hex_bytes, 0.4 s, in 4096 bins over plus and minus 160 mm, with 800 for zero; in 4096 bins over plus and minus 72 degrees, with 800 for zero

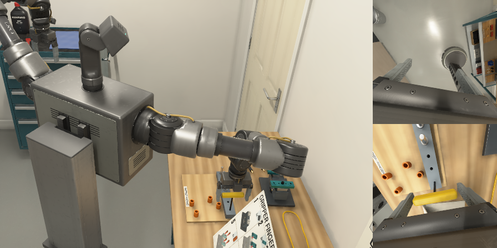R 255 1097 1077, 0 100 0, 100 0 9, 106. L -576 756 1560, 0 100 0, 87 0 -48, 110. Base. Camera 1201, 4 57 82, 100 -6 0

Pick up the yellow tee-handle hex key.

803800810800800800661800800800800800800000800800800
